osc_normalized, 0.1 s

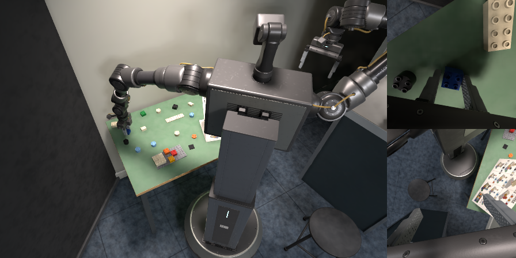R 266 -216 1377, -21 6 -98, 30 95 0, 110. L 188 724 760, 0 0 -100, 100 5 0, 38. Base. Camera -725 38 2022, 63 17 -76, 27 -96 1

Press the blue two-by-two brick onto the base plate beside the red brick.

[0.000, 0.000, 0.000, 0.000, 0.000, 0.000, -1.00, 0.001, 0.003, -0.003, 0.000, 0.000, 0.000, 1.00, 0.000, 0.000, 0.000]
